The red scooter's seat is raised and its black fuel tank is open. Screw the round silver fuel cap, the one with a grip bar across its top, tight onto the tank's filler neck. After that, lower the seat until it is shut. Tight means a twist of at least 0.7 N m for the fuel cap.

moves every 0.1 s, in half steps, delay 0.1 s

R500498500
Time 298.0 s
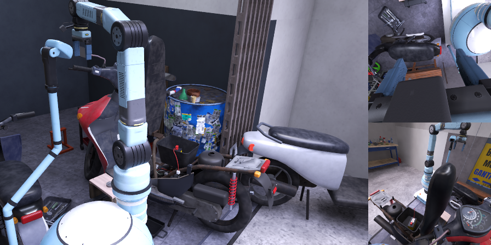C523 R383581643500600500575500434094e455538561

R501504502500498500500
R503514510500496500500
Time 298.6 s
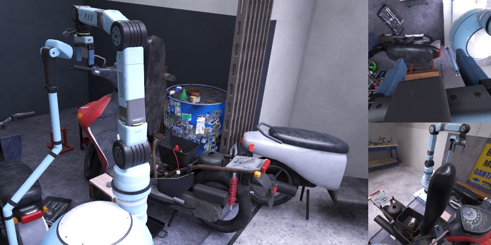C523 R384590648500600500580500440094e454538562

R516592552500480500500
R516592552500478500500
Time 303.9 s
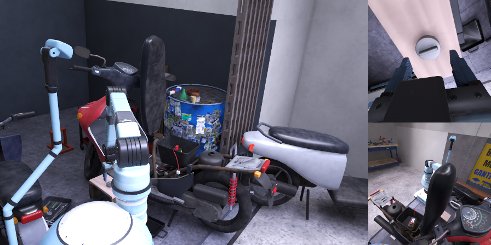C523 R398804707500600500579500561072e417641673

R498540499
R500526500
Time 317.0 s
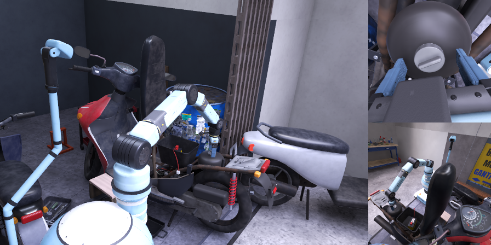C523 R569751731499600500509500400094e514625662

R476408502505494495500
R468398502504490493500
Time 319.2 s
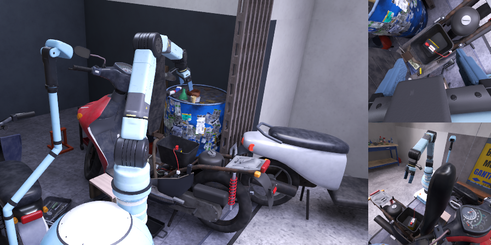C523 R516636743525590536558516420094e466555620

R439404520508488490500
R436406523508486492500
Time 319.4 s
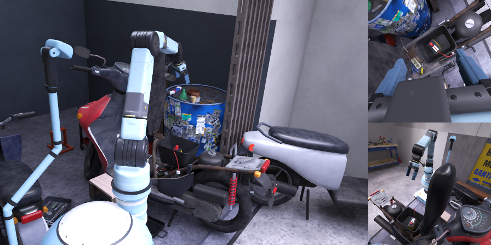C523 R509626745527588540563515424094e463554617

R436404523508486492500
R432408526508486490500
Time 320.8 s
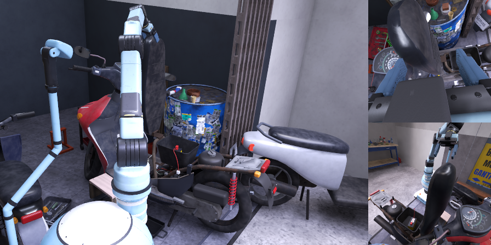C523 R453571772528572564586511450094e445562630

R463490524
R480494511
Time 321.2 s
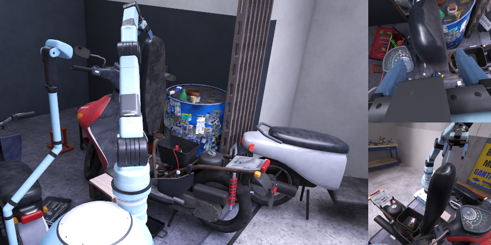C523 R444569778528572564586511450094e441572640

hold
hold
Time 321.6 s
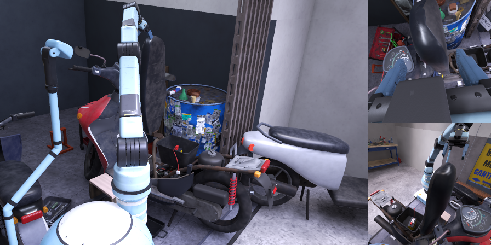C523 R445568778528571564586511450094e442572640

R508520521
R511528528
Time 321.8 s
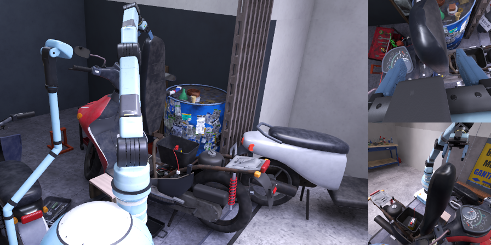C523 R445570780529571564586510450094e442573642

R513534534
R514530529500498500500
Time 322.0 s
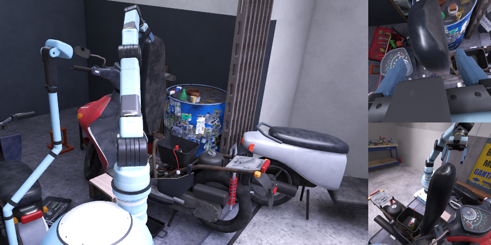C523 R447574783529571564586510450094e442575644

R511530528
R510524524
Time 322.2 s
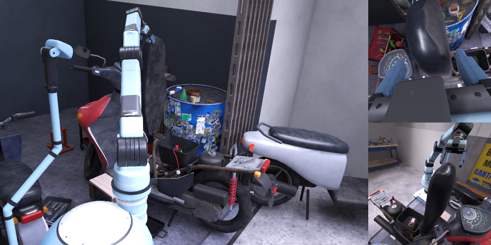C523 R448577787528572564586510451094e443578647

R508520521
R507512513
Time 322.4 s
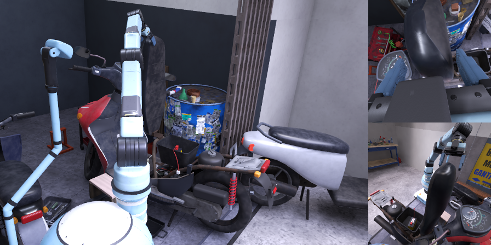C523 R449580789528572564586510451094e444581650

hold
R500498500
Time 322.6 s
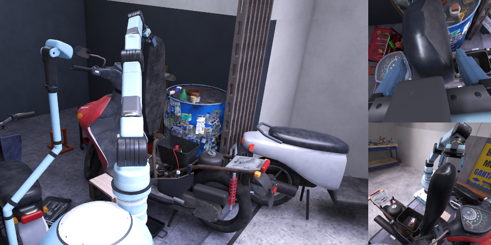C523 R450582791528572564586510451094e444583651

R499496498500500500460
R500498500500500500460
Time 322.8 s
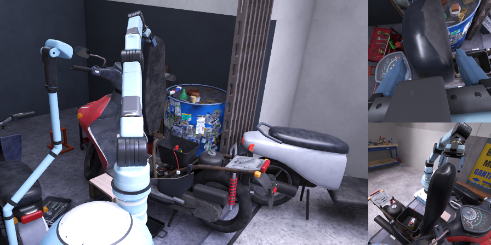C523 R450582791528572564586510451094e444583651

R499496498500500500460
R498498499500500500460
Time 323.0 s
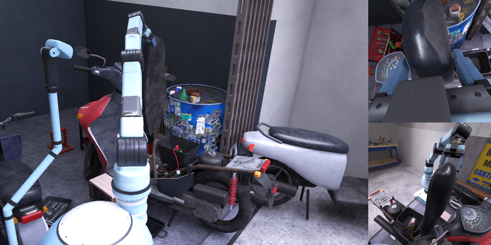C523 R450582791528572564586510451081e444583651

R496496499500500500490
R496496499500500500490
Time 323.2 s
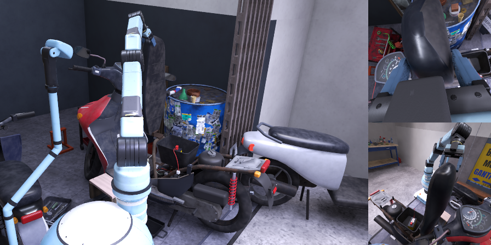C523 R450582791528572564586510450080e444583651

R496496499500500500490
hold
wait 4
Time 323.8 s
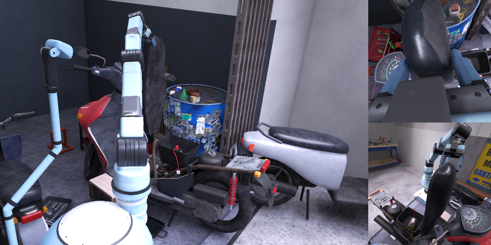C523 R450582791528572564586510450080e444583651

hold
R507496494502500501500
R521496486503500505500
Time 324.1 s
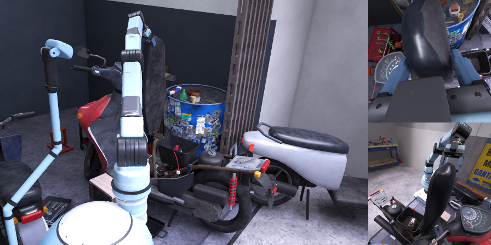C523 R450582791528572564586510451080e444583652

R545498474504500509500
R563498463505500511500
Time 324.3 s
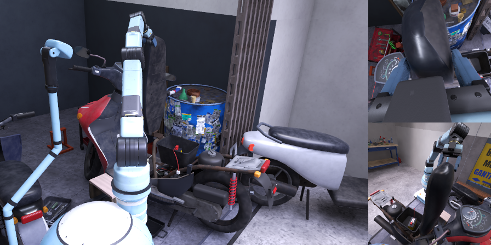C523 R453582789527571565586512451080e445579648

R580502452508502514500
R591506445508502516500
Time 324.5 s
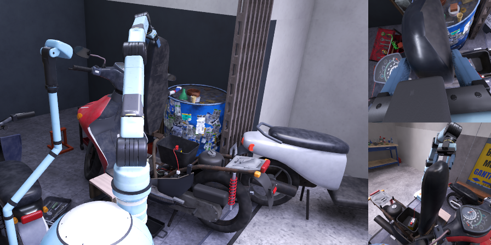C523 R460582785523571567586517452080e449571640

R595510444508504516500
R593514445506504515500
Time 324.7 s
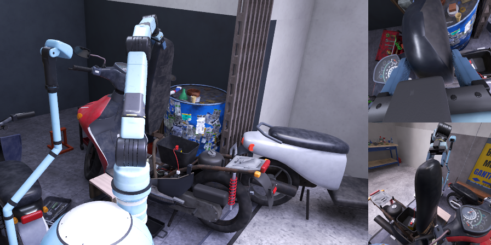C523 R471583779518569570585525453080e455562631

R593518447506504515500
R595522446507504517500
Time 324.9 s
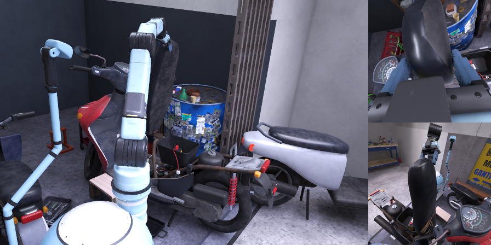C523 R480584773514567573584531455079e460557622

R593526447505506517500
R592530449504506515500
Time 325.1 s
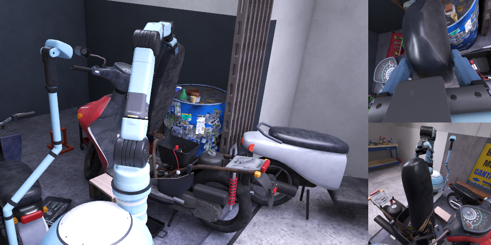C523 R490586767510565575582538457079e466553615

R590534449504506515500
R590538449503506518500
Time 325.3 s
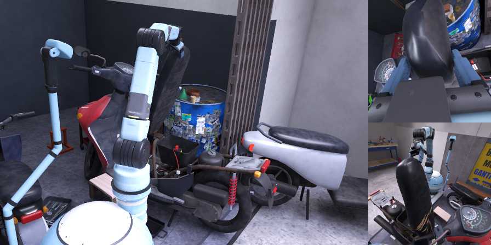C523 R500590761506563578580544458079e471550608

R589542452503506518500
R587544452503506518500
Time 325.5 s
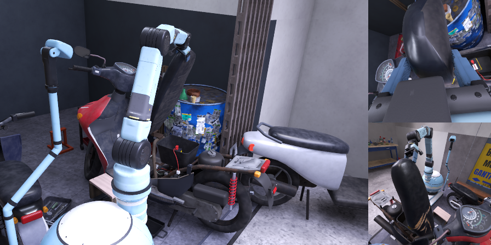C523 R510594755502560580577550460079e477549603

R585548455503506518500e538500480
R583552455503506518500
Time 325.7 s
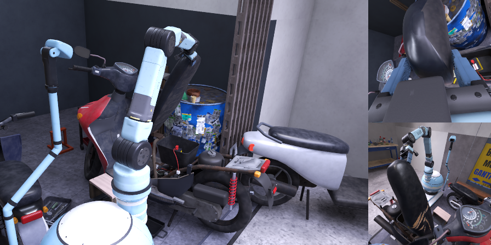C523 R519598750499558582574556462079e482548599

R580556458503506518500
R580560458503506518490
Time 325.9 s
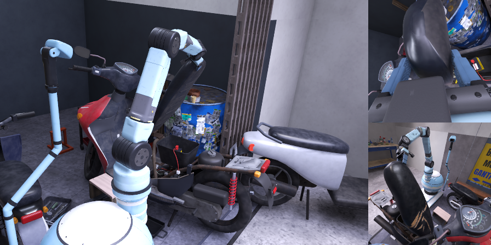C523 R528604745495554584570561464078e487548596

R579562461501506518500
R577566461501504520500
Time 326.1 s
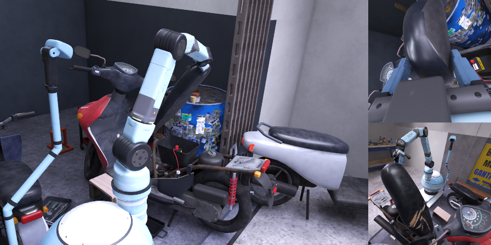C523 R537610740493551586567566466078e494549593

R573568464501504520500
R571572465501506520500
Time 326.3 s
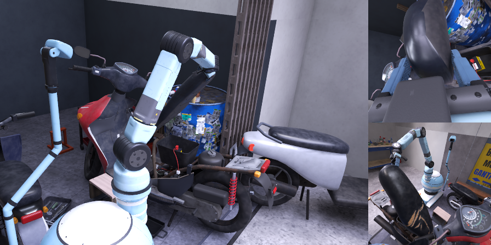C523 R545617735489548587563571469077e501551591

R568572468501506518500
R566576468501504520500
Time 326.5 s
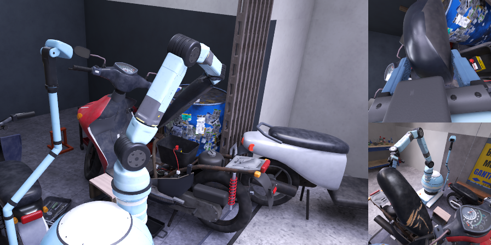C523 R553624730487544589559576471077e509553589

R563578471501504520500
R559580472501504520500
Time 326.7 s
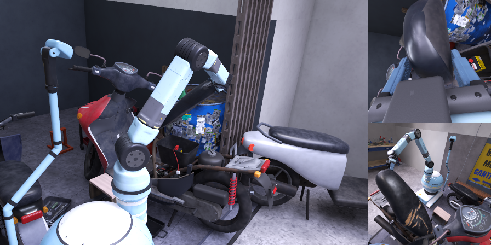C523 R560632726484540590554580474077e517557588

R556582475501504520500
R554584476501502520500
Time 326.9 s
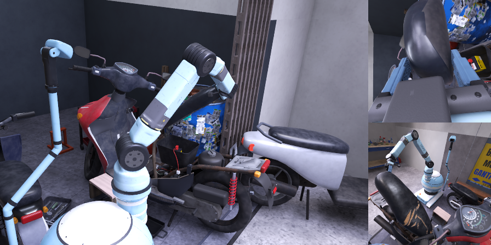C523 R567641722482536592549584477077e526562586

R550586479501502520500
R549588481499502521500
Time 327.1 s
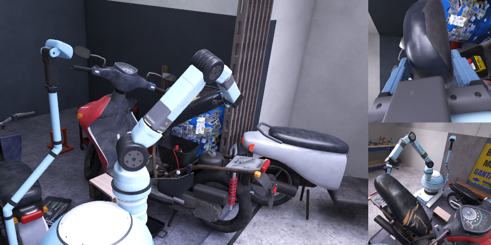C523 R574650718480531593544587480077e535568585

R545590482500500523500
R543592484502500522500
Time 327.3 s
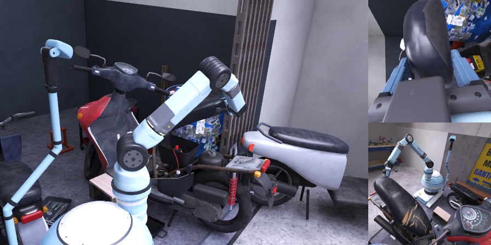C523 R579660715478527594539590483077e543575584

R540592485502502522500
R536592488499502521500
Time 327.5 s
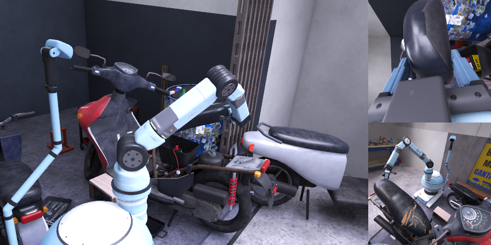C523 R585671711477522595533593486077e552584583

R532594489499500521500
R531598492500500523500
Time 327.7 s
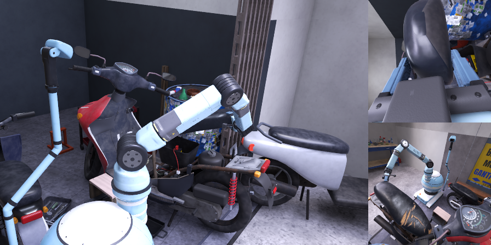C523 R589681709476518595528595489077e559593582

R527598493502500522500
R526596495502500522500
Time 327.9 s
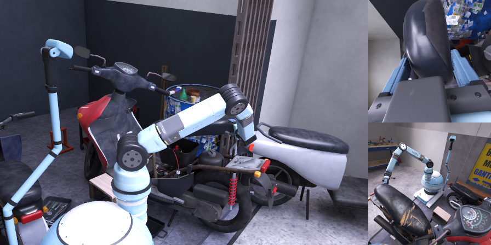C523 R593692706475513596522597492077e565603582

R520592499499498521500
R516586500499498521500
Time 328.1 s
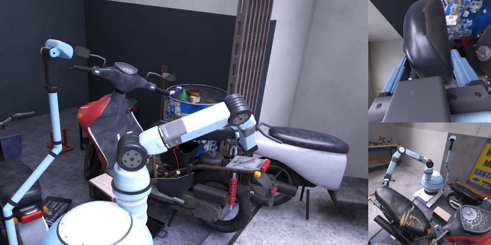C523 R596703705474509596517599496077e571614581

R513576503499498519500
R509566504498498517500
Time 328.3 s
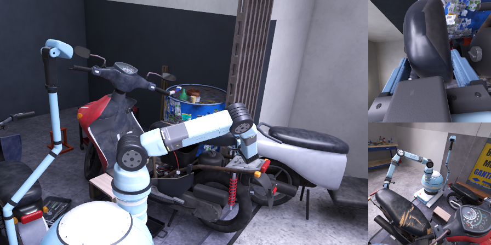C523 R599712703474504596512599499077e575625581

R506552507498498515500
R502540508495498514500
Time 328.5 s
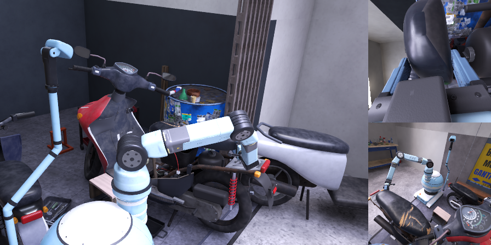C523 R600720702473501596508600501077e578634582

R501530510495498512500
R499522511494498510500
